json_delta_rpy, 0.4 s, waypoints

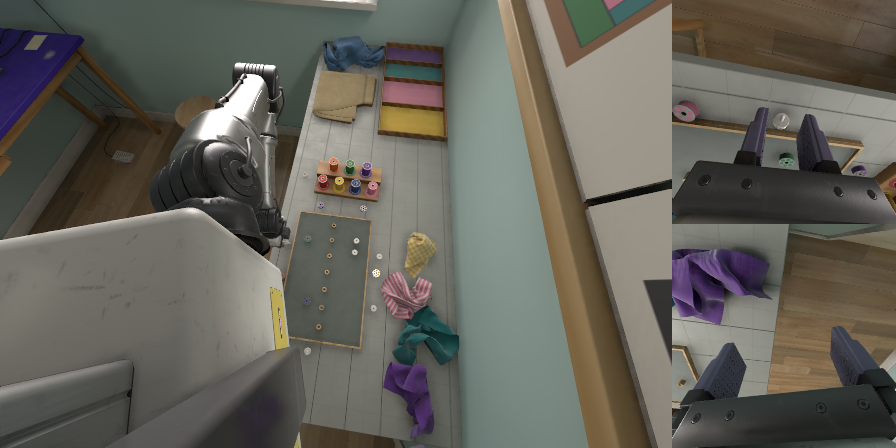R 293 -321 149, 0 0 -100, 0 -100 0, 94. L 25 332 48, 0 0 -100, 33 94 0, 34. Head 79 69. Camera 171 55 814, 7 35 -93, 98 -20 0

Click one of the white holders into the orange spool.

{"right": {"position": {"x": 0.1, "y": -0.2, "z": 0.1}}, "left": {"position": {"x": 0.6, "y": -1.1, "z": -28.1}, "rotation": {"roll": 0.0, "pitch": 0.0, "yaw": -0.3}, "grip": 0.11}}
